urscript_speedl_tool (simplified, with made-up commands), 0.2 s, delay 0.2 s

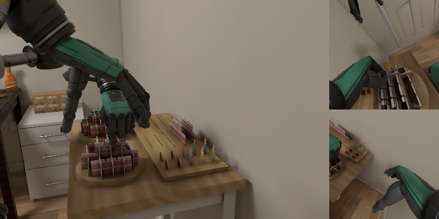R -98 141 417, 0 100 0, 95 0 30, 96, tips 15 -12 123, 21 106 124, 4 106 125, -13 107 122, -28 104 102. L -136 280 653, -3 100 -8, -48 5 87, 0, tips 13 -40 125, 17 -54 126, 7 -45 65, -10 -42 58, -23 -41 52. Base. Camera 355, 0 28 96, 100 1 0

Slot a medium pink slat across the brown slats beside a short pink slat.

right: speedl(in_tool([0.000, 0.000, 0.000, 0.00, 0.00, 0.00]), a=5)
right: rq_move(0)
right: set_thumb([0.000, 0.000, 0.000])
right: set_index([0.000, 0.000, 0.000])
right: set_middle([0.000, 0.000, 0.000])
right: set_ring([0.000, 0.000, 0.000])
right: set_little([0.000, 0.000, 0.000])
left: speedl(in_tool([-0.001, 0.001, 0.003, 0.00, 0.00, 0.00]), a=5)
left: rq_move(255)
left: set_thumb([0.000, 0.026, 0.012])
left: set_index([-0.005, -0.034, 0.011])
left: set_middle([0.000, -0.003, 0.009])
left: set_ring([0.000, 0.000, 0.000])
left: set_little([-0.002, -0.002, 0.005])
set_base([0.000, 0.000, 0.00])
